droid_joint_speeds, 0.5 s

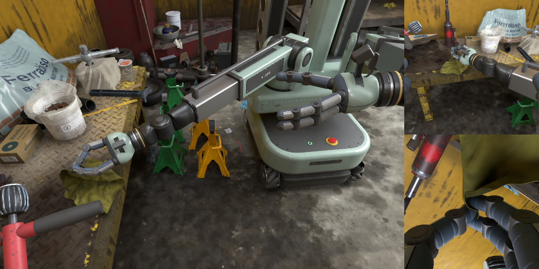R joints 55 85 155 -89 -9 -36, 487 -857 549, 44 -89 -8, 71 40 -58, 0, tips 0 -4 146, 12 5 148, -12 1 146. L joints -29 106 244 76 -81 19, 540 -370 759, -27 -95 -18, -96 28 0, 126, tips 0 75 145, 12 -74 147, -12 -74 147. Torso joints 106. Camera 916 -546 1024, -73 3 -68, 8 100 -4

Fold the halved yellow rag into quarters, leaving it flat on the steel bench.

[-0.05, 0.04, -0.004, 1.26, -0.23, -1.60, 1.00, 0.000, 0.000, 0.000, 0.000, 0.000, 0.000, 0.000, 0.000, 0.000, 0.00, 0.00, 0.000, 0.00, 0.00, 0.00, 0.00, 0.000, 0.000, 0.000, 0.000, 0.000, 0.000, 0.000, 0.000, 0.000, 0.000]
